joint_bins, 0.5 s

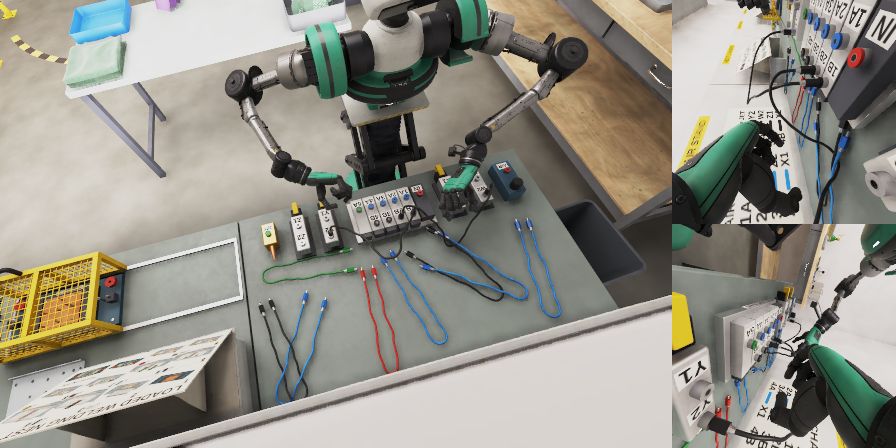R joints -52 54 39 132 -58 43 37, 371 -263 141, 86 23 -46, -26 97 0, 11, tips 18 29 106, 17 65 107, 7 43 74, -10 40 66, -21 39 59. L joints 76 58 -95 127 7 -35 16, 494 64 131, 77 5 -64, -18 97 -15, 44, tips 15 -6 120, 15 -87 121, 6 -44 74, -10 -40 66, -21 -39 59. Torso joints 282. Base. Camera 863 -331 992, -46 4 -89, 25 96 -9

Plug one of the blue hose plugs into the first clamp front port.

128 128 128 128 128 128 128 29 128 128 128 128 128 128 128 128 128 128 128 128 128 128 128 144 107 134 109 203 97 131 116 128 128 128 128 128 128 128 128 128 128 128 128 128 128 128 128 128 128 128
